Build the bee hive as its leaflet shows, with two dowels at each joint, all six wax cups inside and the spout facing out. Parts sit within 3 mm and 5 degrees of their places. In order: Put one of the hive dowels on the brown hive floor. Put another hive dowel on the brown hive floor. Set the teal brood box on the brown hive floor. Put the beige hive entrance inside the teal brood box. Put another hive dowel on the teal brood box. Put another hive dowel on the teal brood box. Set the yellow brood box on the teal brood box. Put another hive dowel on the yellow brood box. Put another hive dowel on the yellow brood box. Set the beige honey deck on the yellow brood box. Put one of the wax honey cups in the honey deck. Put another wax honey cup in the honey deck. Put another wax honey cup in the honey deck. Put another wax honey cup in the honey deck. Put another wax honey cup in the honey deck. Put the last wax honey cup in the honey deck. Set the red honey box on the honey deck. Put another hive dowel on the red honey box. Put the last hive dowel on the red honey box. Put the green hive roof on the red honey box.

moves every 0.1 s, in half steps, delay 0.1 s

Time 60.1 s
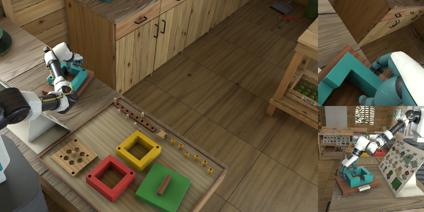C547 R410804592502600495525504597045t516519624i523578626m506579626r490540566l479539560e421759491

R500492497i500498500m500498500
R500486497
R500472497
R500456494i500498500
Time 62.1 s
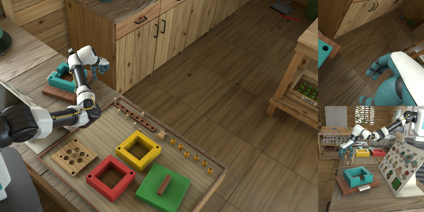C547 R454789564501600495543504590040t515519625i523575626m506575626r490540566l479539560e451753464

B475506457
B486504474
B494500488
B495495486
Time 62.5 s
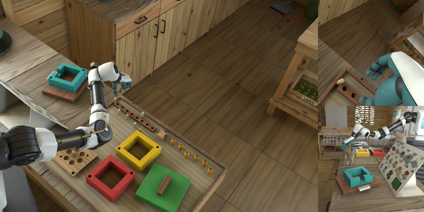C547 R479788540500600496554504584040t515519625i523575626m506575626r490540566l479539560e462754443

B489489472
B482483457
B477479446
B474478439
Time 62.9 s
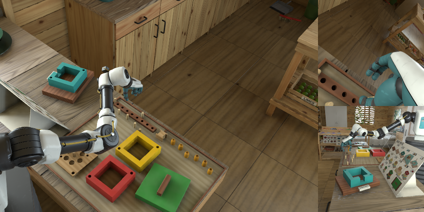C547 R497789531500600494561504579040t515519625i523575626m506575626r490540566l479539560e474753433

B474478438
B477479444
B482484456
B488489470
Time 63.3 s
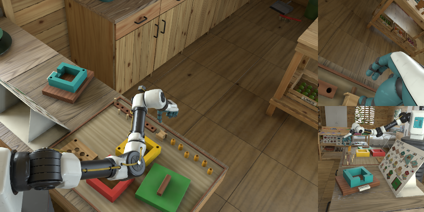C547 R538789497499600495574504567040t515519625i523575626m506575626r490540566l479539560e495753407

B495495487
hold
hold
hold
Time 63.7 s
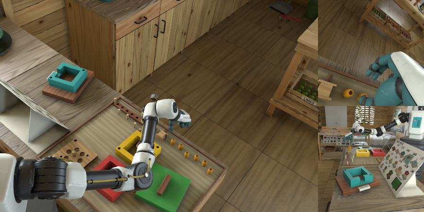C547 R547789487499600496578504563040t515519625i523575626m506575626r490540566l479539560e501754399

hold
hold
hold
hold
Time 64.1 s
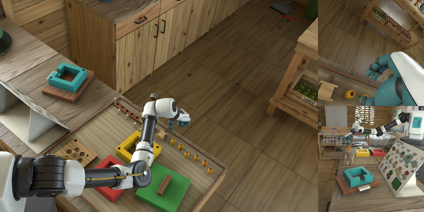C547 R547789488499600495578504563040t515519625i523575626m506575626r490540566l479539560e501753399

hold
hold
hold
R477500516502490500500t500489500i500511500m500511500
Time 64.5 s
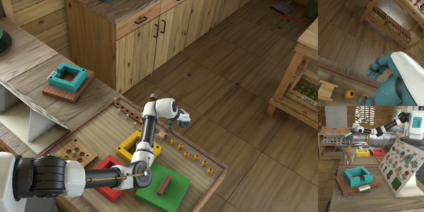C547 R547789488499600495578504563040t515519625i523575626m506575626r490540566l479539560e501753399

R455510532504480499500t500485500i500515500m500515500
R445532534506474499500
R451552523506474499500
R467554512504482501500
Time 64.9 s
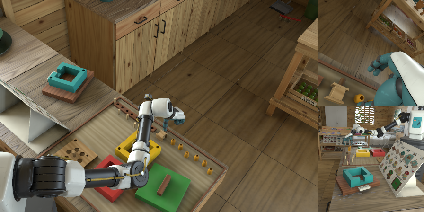C547 R540792493500600498569502572067t515506625i524588626m506588626r490540566l479539560e497757401

R483544505502490500500
R494522501
hold
hold
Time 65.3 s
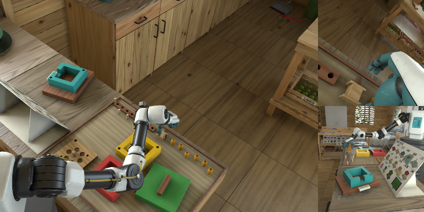C547 R536802495500600499563501578070t515504625i524589626m506589626r490540566l479539560e494761400

hold
hold
hold
R500496498
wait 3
